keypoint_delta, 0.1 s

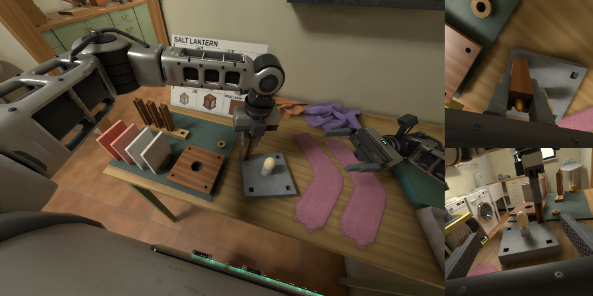R 326 327 253, -100 1 -4, -4 0 100, 110. L 85 351 296, -1 100 0, 100 1 6, 23. Base. Head 14 52. Camera 469, 0 79 62, 100 0 0

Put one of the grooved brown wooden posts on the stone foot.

R500500501501501499501501499 L500506500478500499524500501 B500500500
